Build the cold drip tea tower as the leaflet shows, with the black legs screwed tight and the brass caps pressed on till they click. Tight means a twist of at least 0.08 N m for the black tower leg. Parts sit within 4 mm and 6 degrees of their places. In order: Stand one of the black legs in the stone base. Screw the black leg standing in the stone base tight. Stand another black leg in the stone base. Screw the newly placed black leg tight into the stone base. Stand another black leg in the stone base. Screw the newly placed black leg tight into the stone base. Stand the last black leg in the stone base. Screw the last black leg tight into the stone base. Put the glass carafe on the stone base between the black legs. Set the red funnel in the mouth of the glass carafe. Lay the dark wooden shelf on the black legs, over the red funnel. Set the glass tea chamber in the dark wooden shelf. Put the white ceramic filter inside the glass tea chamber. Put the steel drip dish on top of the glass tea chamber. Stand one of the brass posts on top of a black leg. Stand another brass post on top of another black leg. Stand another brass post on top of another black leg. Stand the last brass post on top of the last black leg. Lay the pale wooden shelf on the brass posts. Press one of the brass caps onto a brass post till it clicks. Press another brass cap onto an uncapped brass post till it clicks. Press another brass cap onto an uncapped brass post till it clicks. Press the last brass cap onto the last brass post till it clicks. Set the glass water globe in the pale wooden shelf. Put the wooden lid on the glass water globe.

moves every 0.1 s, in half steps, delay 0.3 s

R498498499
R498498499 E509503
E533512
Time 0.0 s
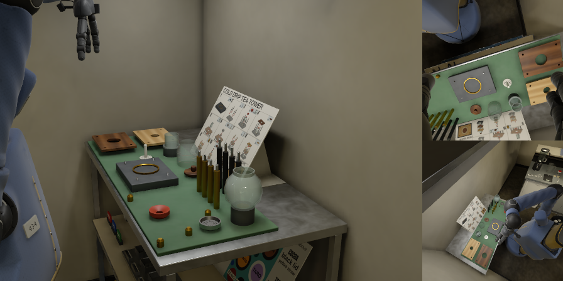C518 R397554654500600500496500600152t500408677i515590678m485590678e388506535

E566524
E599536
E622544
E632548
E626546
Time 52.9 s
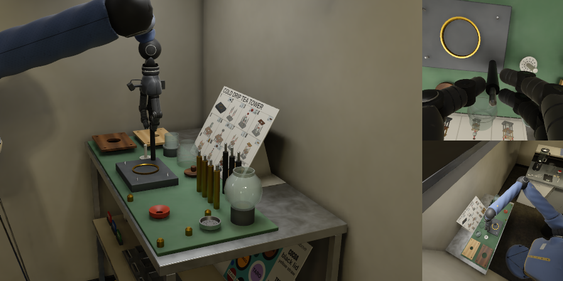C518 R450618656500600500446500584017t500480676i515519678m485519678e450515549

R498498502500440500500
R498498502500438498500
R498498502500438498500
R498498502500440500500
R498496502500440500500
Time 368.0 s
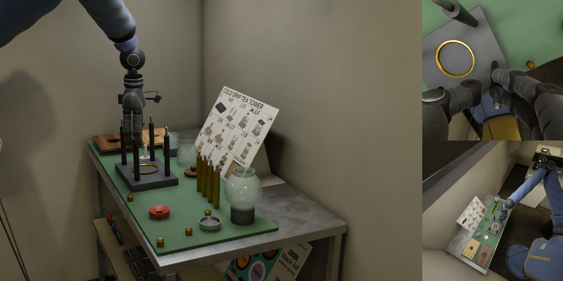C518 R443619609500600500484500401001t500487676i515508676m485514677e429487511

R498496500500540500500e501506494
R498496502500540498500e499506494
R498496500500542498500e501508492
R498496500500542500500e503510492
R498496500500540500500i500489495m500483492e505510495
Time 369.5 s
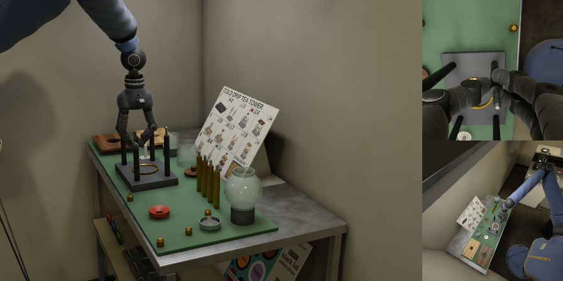C518 R443619608500600500403500474001t500487676i515508676m485514677e431492508

R498496502500540500500
R498496502500540500500e501506496
R496496501500540500500
R496496501500540498500
R496496501500540500500
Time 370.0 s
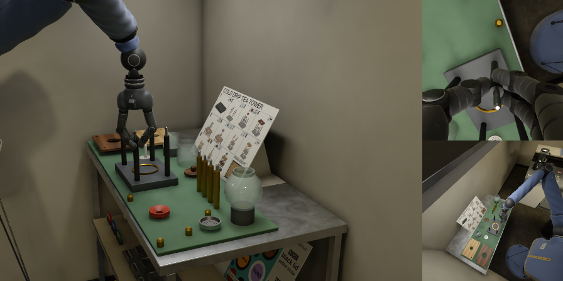C518 R443619607500600501401500512001t500487676i515508676m485514677e431494507

R496496501500540500500
R498496502500540500500e501504496
R498496502500540500500
R496496501500540500500
R496496501500540500500
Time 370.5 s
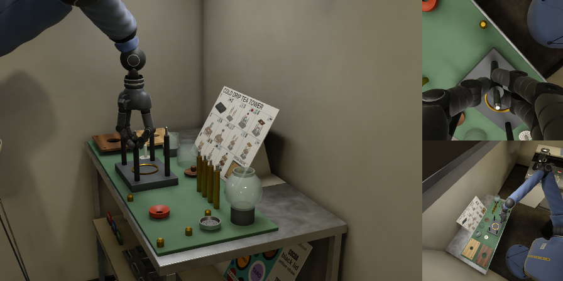C518 R443619607500600501412500548001t500487676i515508676m485514677e432495506

R495496503500540500500i500490496m500482492
R495496503500540500500
R496496501500540500500e501504496
R496496501500540500500
R495496503500532500500
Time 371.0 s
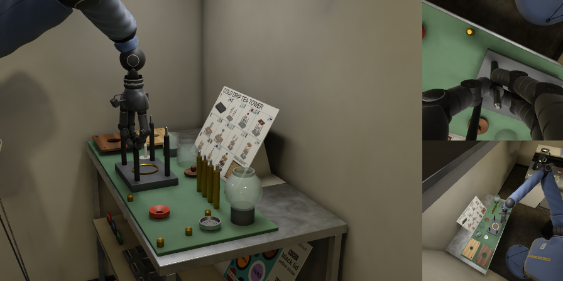C518 R443619607500600501436500577001t500487676i515508676m485514677e433498505

R495496503500522500500i500488494m500484493
R497496504500514500500
R497496504500512500500
R497496504500514500500
R497496504500514500500
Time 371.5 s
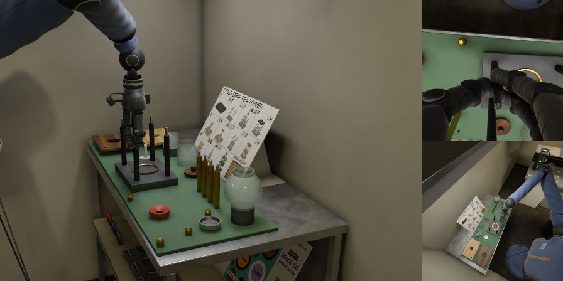C518 R442619607500600501461499592000t500488676i515506676m485514677e433498504

R497496504500514500500
R498498502500500500500
hold
hold
hold
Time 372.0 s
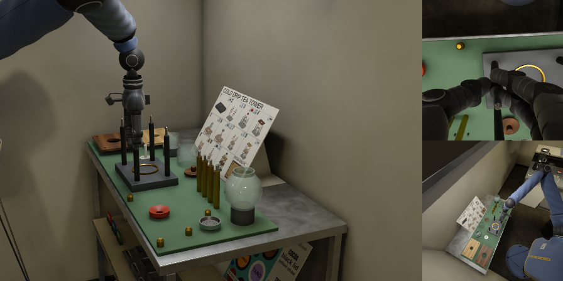C518 R442619607500600501471499596000t500488676i515506676m485514677e433499504

hold
R498498502500502500500
R498498502500506500500
R498498502500510500500
R498498502500510500500
R498498502500510500500
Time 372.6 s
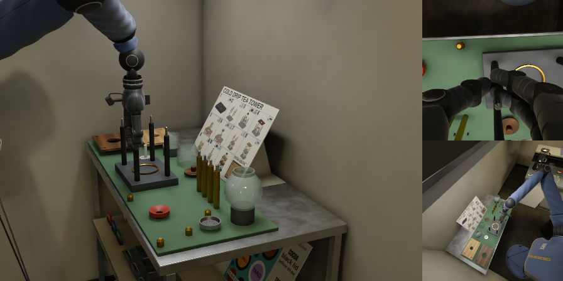C518 R442619607500600501471499596000t500488676i515506676m485514677e433499504

R498498502498510500500
R498498502500496500500
hold
R498498502500498500500
hold
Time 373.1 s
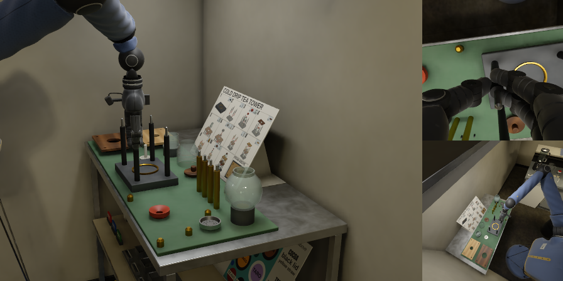C518 R442619607500600501475499597000t500488676i515506676m485514677e433500503

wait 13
Rm500482492
hold
hold
R498498502500504500500
R498498502500506500500
R498498502500506500500
R498498502500508500500
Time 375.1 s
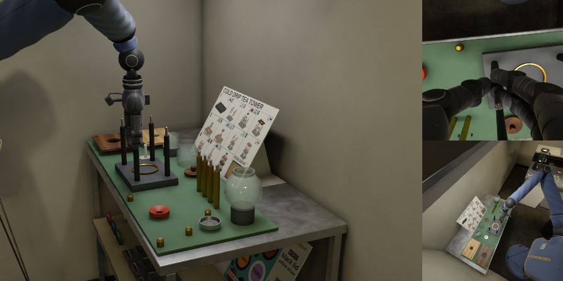C518 R442619607500600501475499597000t500488676i515506676m485514677e433500503

R498498502500508500500
R498498502500508500500
hold
hold
hold
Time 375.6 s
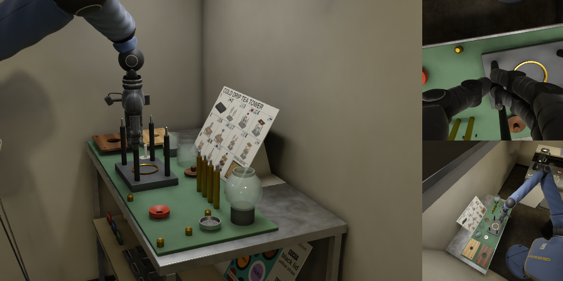C518 R442619607501600501481499598000t500488676i515505676m485514677e433500503

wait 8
Ri500491495
Rt500518491i500492496m500484493
Rt500507497i500497499m500493498
Rt500499500i500501500m500501500
Rt500498500i500502500m500502500
Rt500497500i500503500m500503500
Rt500496500i500505500m500503500
Rt500489500i500517501m500510500
Rt500488500i500522502m500514500
Ri500525503m500513500
Rt500495501i500514502m500503501
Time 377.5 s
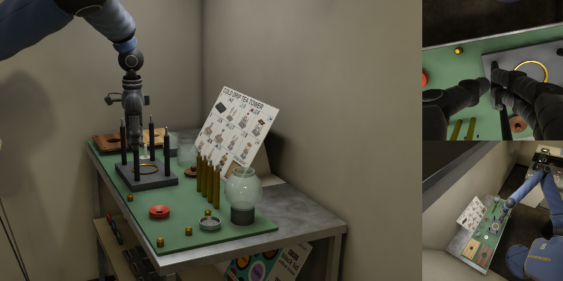C518 R442619607500600501482499598007t500483676i515507675m485519678e433500503

Ri500502501m500497500
Ri500496500m500495500
Ri500495500m500497500
hold
hold
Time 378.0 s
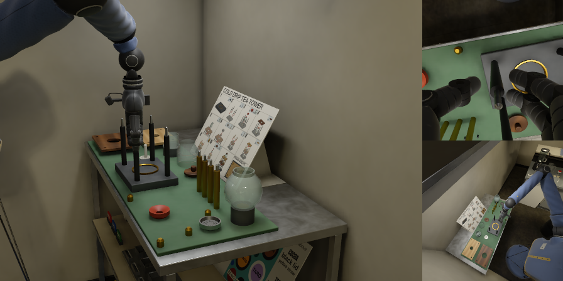C518 R442619607500600501482499598035t500472677i515530678m485529678e433500503

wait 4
R496498501
hold
R498498502
hold
hold
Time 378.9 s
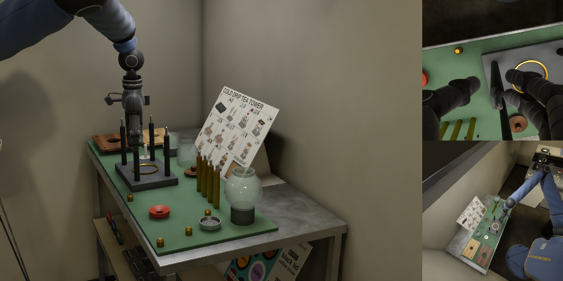C518 R442619607500600501482499598032t500472677i515526678m485527678e433500503

R498492502
R498484502
R498474502
R498464502e489480496
R498450502e483472495
R495440503i500501500e474460497
R497430506498492500500e470452498
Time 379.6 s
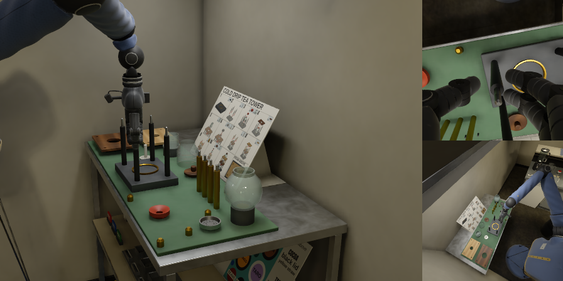C518 R442616607500600501482499598032t500472677i515526678m485527678e432498502

R501424508498482500500t500498500i500502500m500502500e471454501
R507434516500474500500i500502500m500503500e480464507
R512452523500468502500e482462519
R519468530498464502500t500497500i500503500m500503500e490466535
R522480537498464500500e501480539
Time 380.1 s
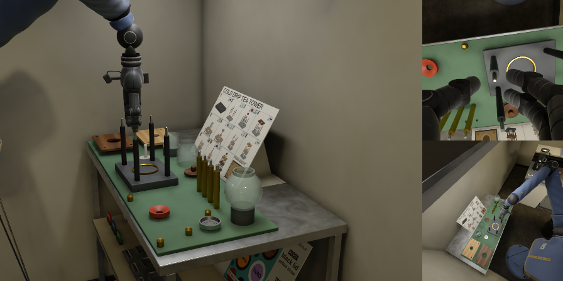C518 R443599608501600501474499596034t500471677i515528678m485527678e424485503

R523490541500464498500t500496500i500504500m500504500e509490538
R521496539500464498500t500498500i500502500m500502500e512496537
R521498539500464500500t500496500i500504500m500504500e511496539
R521498540500464500500t500498500i500502500m500502500
R521498540500464498500t500496500i500504500m500504500
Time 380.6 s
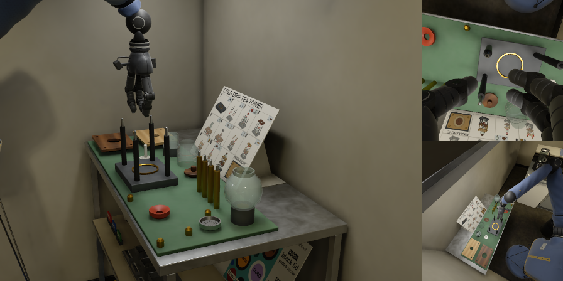C518 R449593617500600501443499582043t500467677i515532678m485532678e424479514

R523498541500464498500t500498500i500502500m500502500
R523496541500466498500t500496500i500504500m500504500
R523498541500466500500t500498500i500502500m500502500
R523498541500464500500t500496500i500505500m500504500e506494544
R523498541500464498500t500498500i500502500m500502500e502492545
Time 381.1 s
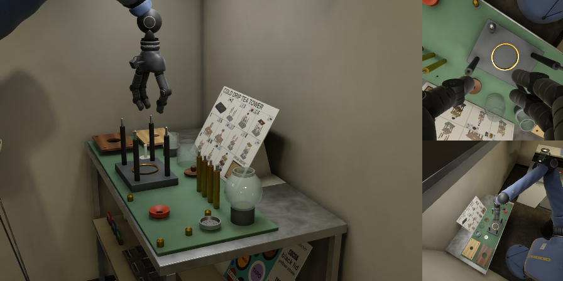C518 R455593627500600500419499558051t500463677i515536678m485536678e427477526

R523496539500464498500t500495500i500505500m500505500e502494543
R521496540500464498500t500498500i500502500m500502500
R523496541500464498500t500495500i500505500m500505500
R523498539500464500500t500498500i500502500m500502500
R521500539500464500500t500495500i500505500m500505500
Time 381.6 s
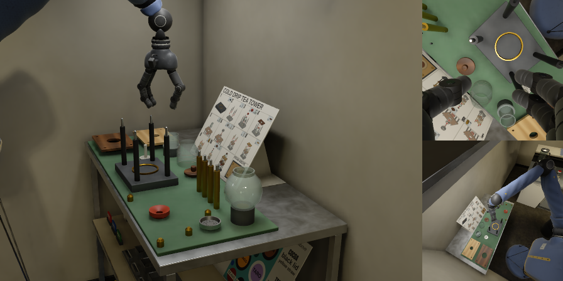C518 R462593637499600500404499528060t500458677i515541678m485541678e427475539

R523500541500464498500t500498500i500502500m500502500
R523498541500464498500t500496500i500505500m500505500
R521496540500464498500e497496548
R521498540500466498500e497496550
R525500543500466498500e500502553
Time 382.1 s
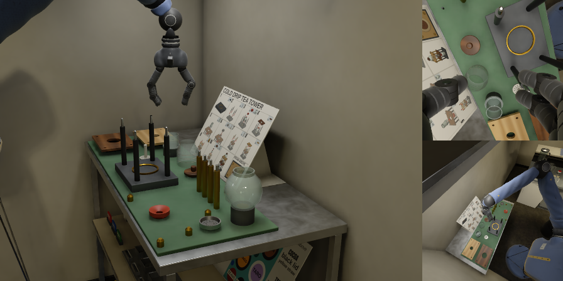C518 R469593648499600499400499493069t500453677i515545678m485545678e428474552

R530518548500470500500e509516559
R535538555500476500500e516532566
R528562546500486498500e525544553
R515580527e533552531
R504584511e534554512
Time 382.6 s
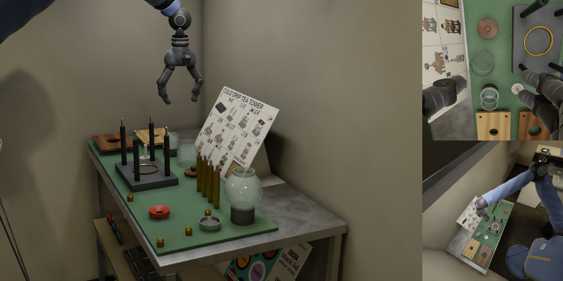C518 R477596660499600499407499463074t500451677i515548678m485548678e428476568

R498584502e533554506
R496578499e530550503
R498570502e526544505
R498560502
R496552501
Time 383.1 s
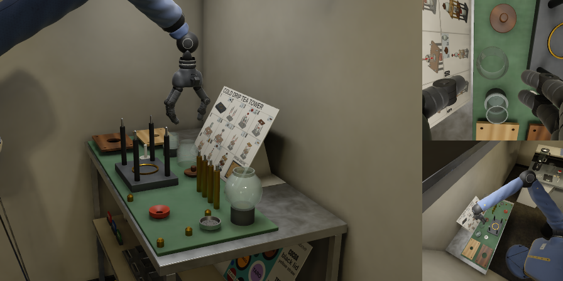C518 R481618665499600499409499460075t500451677i515548678m485548678e436489573

R496540501e523542496
R496532501e527550489
R498522500e522542492
R498516502e513526498
R498506502e506512503
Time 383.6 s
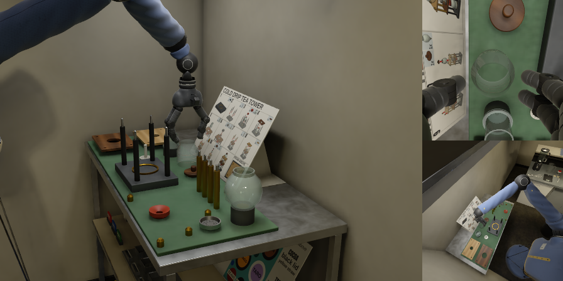C518 R481633665500600499409500460075t500451677i515548678m485548678e442499573

hold
hold
Rt500503500i500498500m500497500
Rt500505500i500495500m500495500
hold
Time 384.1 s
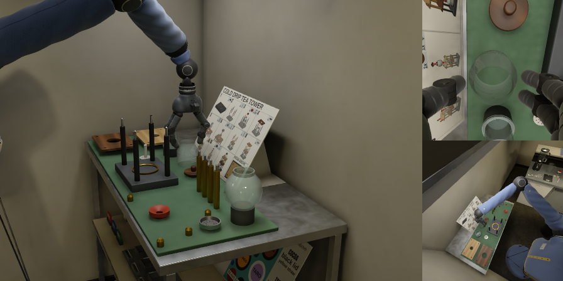C518 R481636665500600499409500460075t500451677i515548678m485548678e443502573

Rt500505500i500495500m500495500
Rt500505500i500495500m500495500
Rt500506500i500495500m500495500
Rt500506500i500495500m500495500
Rt500506500i500495500m500495500
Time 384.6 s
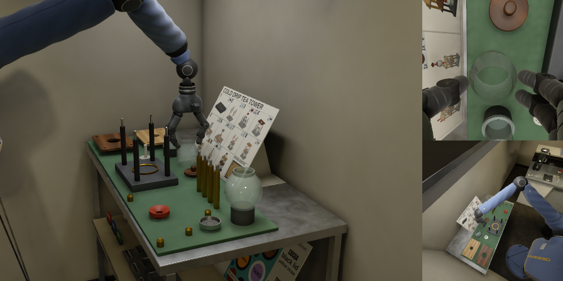C518 R481636665500600499408500460062t500457677i515542678m485542678e443502573

Rt500506500i500495500m500495500
Rt500500499i500495500m500495500
Ri500495500m500499500
Rt500506498i500498499m500497499
Rt500513498i500496499m500495499
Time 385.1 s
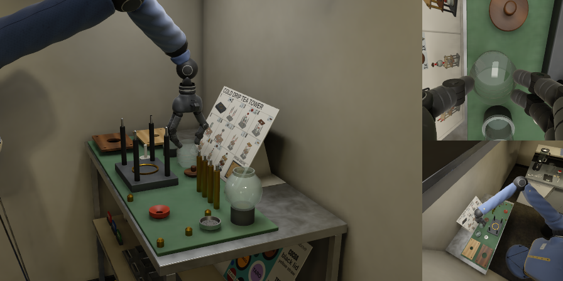C518 R481636665500600499408500460050t500463677i515536678m485536678e443502573

Rt500517496i500493498m500491498
Rt500515497i500491498m500490498
Ri500490498
Rt500513497
hold
hold
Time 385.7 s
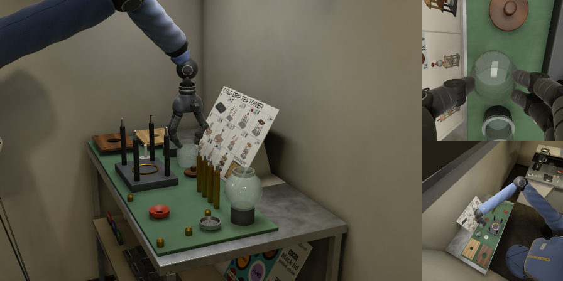C518 R481636665500600499408500460047t500466676i515535678m485535678e443502573

R498490502
R498482502
R498468502
R498458500
R498446498
R501440492
R507450475
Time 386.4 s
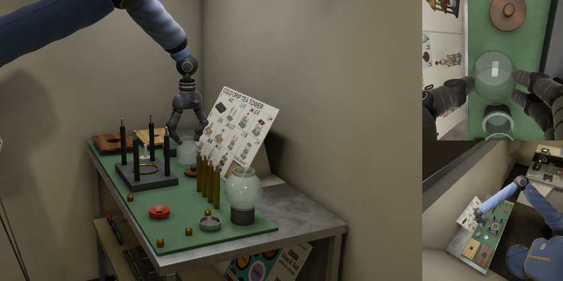C518 R481631665500600499408500460047t500466676i515535678m485535678e442499572

R512466455e495482462
R511482441e499488453
R503492438e500494447
R482496446e500494447
R460496454500500500500e497492449
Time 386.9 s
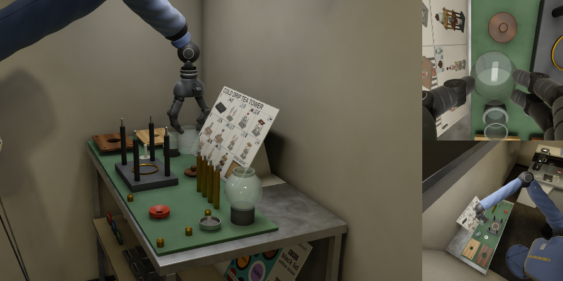C518 R483620655500600500408500460047t500466676i515535678m485535678e439492562

R445496465e496492455
R440498471e495496460
R437498476500500502500e494496464
R437496476e494496464
R437496476e496496467
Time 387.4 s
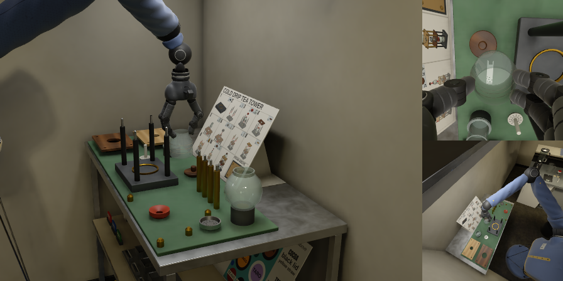C518 R473620643501600500409501460047t500466676i515535678m485535678e438489549

R435496476e496496467
R435498476e496496469
R439498477e496498469
R445504478e497502473
R454512483e502508480
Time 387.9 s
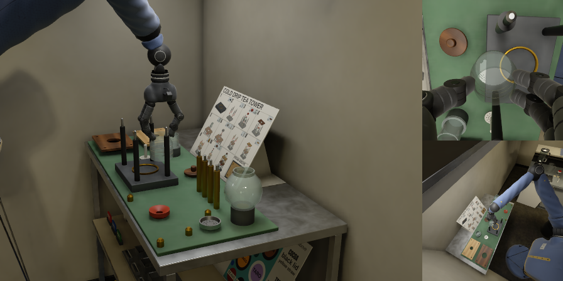C518 R457620636500600500408500460047t500466676i515535678m485535678e435487539

R469520490e508514489
R483524495e511516496
R490520498e510516500
R494512501e508512499
R496504501e505508497
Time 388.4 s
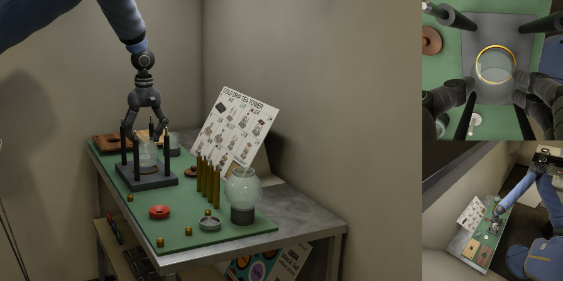C518 R447625632500600500409500460047t500466676i515535678m485535678e436488535

Re503506496
hold
hold
hold
R500498500
R500498498
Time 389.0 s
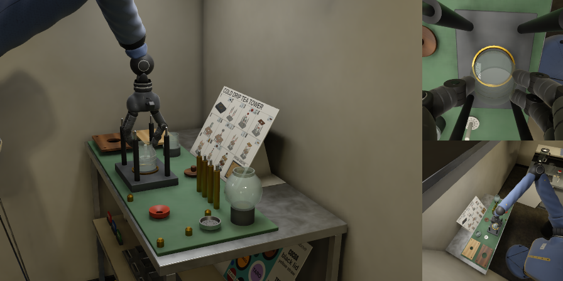C518 R446627632500600500408500460047t500466676i515535678m485535678e437489536

R498498498
hold
R498500502
R498500502
R498500502
R498500502
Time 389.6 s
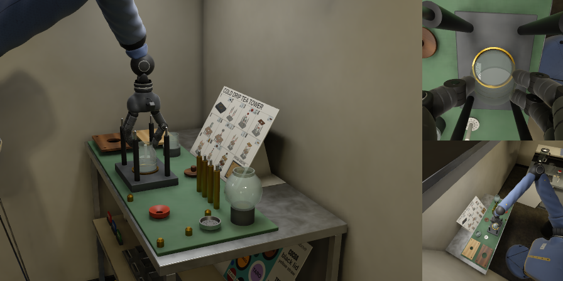C518 R446627631500600500408500460047t500466676i515535678m485535678e437490535

R498502502
hold
R498500502
R498500502
R498500502
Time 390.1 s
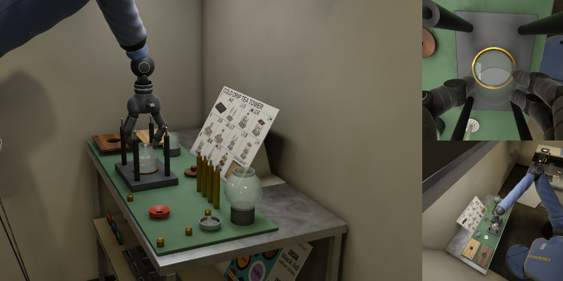C518 R447628631499600500408500460047t500466676i515535678m485535678e437490535

R498500502
R498500502
R498500502
R496502501
R498496502
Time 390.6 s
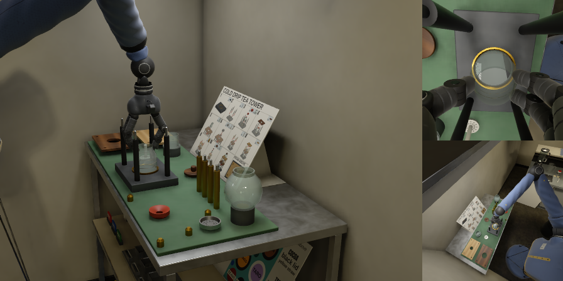C518 R447629631499600500408500460047t500466676i515535678m485535678e437491536

R498496502
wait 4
Rt500512498
Rt500506499i500495499m500495499
R496498499t500500499i500501500m500501500
Rt500499500i500502500m500502500
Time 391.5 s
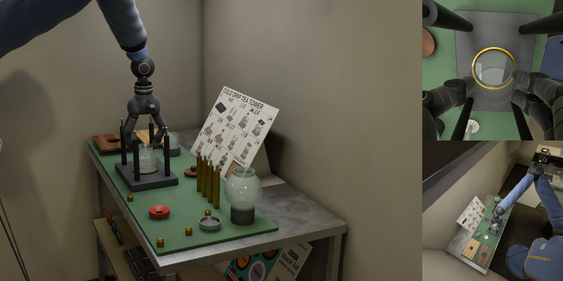C518 R446629631499600500408500460047t500466677i515535678m485535678e437491536

R498498502t500498500i500503500m500503500
Rt500497500i500504500m500504500
Rt500490500i500508500m500508500
Rt500488500i500509500m500509500
hold
Ri500504500
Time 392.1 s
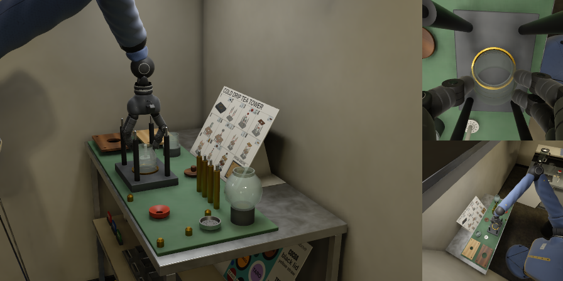C518 R446629631499600500408500460055t500462677i515539678m485539678e437491536

hold
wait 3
R498490502
R498482502
R496472501
R496460501
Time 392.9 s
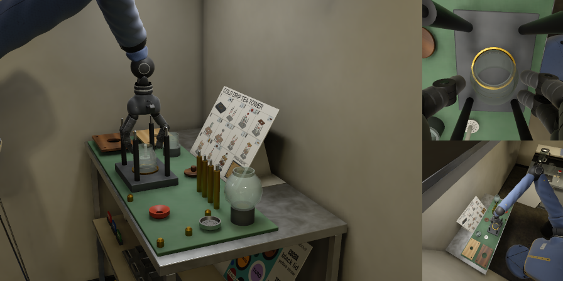C518 R446629631499600500408500460073t500451677i515547678m485547678e437491535

R498446502
R500436502e478468486
R498424502500502500500e472462485
R498414502e468458484
R499408494e466458477
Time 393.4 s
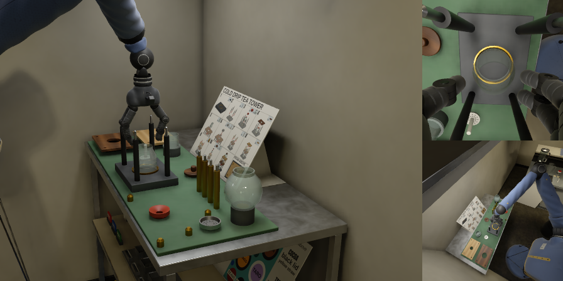C518 R446619631500600500408500460073t500451677i515547678m485547678e433485533

R504412480i500501500m500501500e463462469
R511434451e467476447
R518462426e473492428
R521484410e478504421
R521494406e480510421
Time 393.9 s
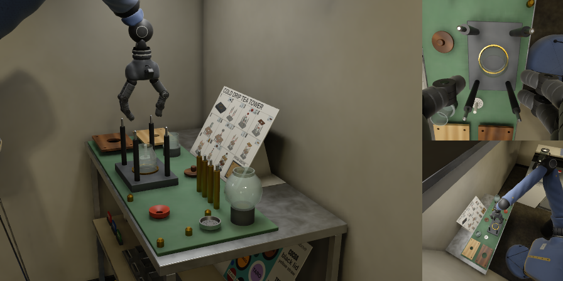C518 R447597628500600501408500461074t500451677i515547678m485547678e423474524

R521496408e478512423
R521496408e477516425
R521498408e477518427
R523498409e474518430
R523500409e474520432
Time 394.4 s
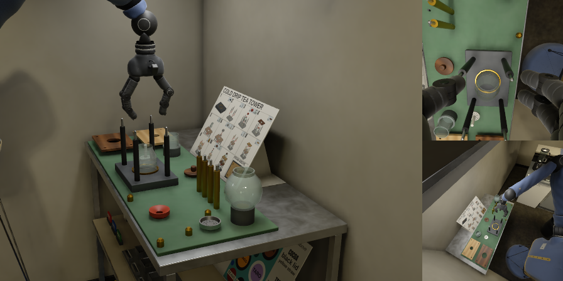C518 R454594603500600501408500460074t500451677i515548678m485548678e416476501

R523500409t500499500i500501500m500501500e474520434
R523506411e477524437
R520520412e480530441
R518540422
R514556435
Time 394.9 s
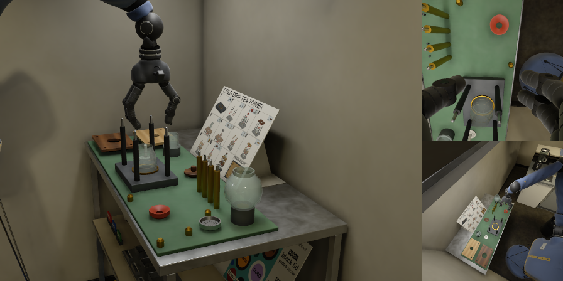C518 R460594577499600501408500460075t500451677i515548678m485548678e408481482

R508574455
R503586472e519544483
R500592490e525542495
R496592499e531544500
R495592503e533548500
